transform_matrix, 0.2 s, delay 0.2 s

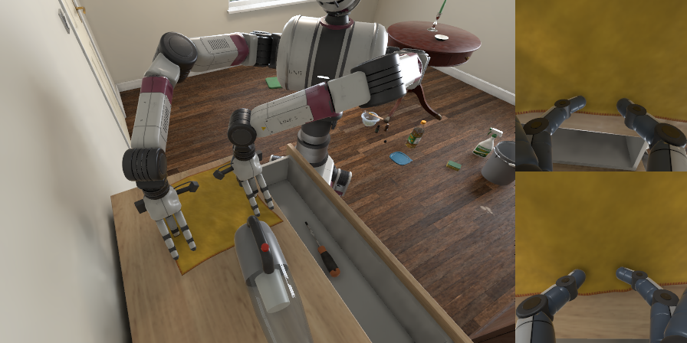R 661 -303 200, 0 0 -100, 65 76 0, 36, tips 0 -28 145, 23 103 129, 0 26 147, -23 103 129. L 480 -149 203, 0 0 -100, -65 -76 0, 36, tips 0 28 145, 23 -103 129, 0 -26 147, -23 -103 129. Camera 962 45 826, -65 -21 -73, -31 95 0
right matrix: -0.760 0.649 -0.001 0.661 0.649 0.760 -0.001 -0.303 0.001 -0.001 -1.000 0.200; gripper: 0.036; thumb: 0.000 -0.028 0.145; index: 0.023 0.103 0.129; middle: 0.000 0.026 0.147; ring: -0.023 0.103 0.129
left matrix: 0.761 -0.649 -0.004 0.480 -0.649 -0.761 0.004 -0.149 -0.006 -0.001 -1.000 0.203; gripper: 0.036; thumb: 0.000 0.028 0.145; index: 0.023 -0.103 0.129; middle: 0.000 -0.026 0.147; ring: -0.023 -0.103 0.129

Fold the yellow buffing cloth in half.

right matrix: -0.761 0.649 -0.001 0.661 0.649 0.761 -0.001 -0.303 0.001 -0.001 -1.000 0.197; gripper: 0.037; middle: 0.000 0.026 0.146
left matrix: 0.761 -0.649 -0.004 0.480 -0.649 -0.761 0.004 -0.149 -0.005 -0.001 -1.000 0.201
